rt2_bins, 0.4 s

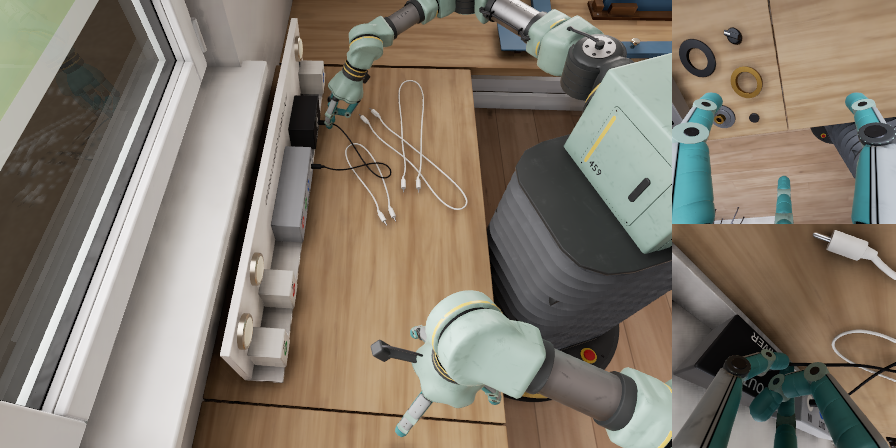R 507 -522 767, 42 6 -91, -11 99 2, 9, tips 0 -2 140, -18 -10 95, -10 10 149. L 561 242 991, 0 0 -100, 0 -100 0, 142, tips 0 82 147, 71 -41 147, -71 -41 147. Base. Camera 716 338 1690, -11 -50 -86, -96 29 -4

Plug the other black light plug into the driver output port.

0 130 127 129 128 128 128 255 128 124 130 128 128 128 128 128 128 128 128 128 128 128 128 0 128 128 128 128 128 128 128 128 128 128 128 128
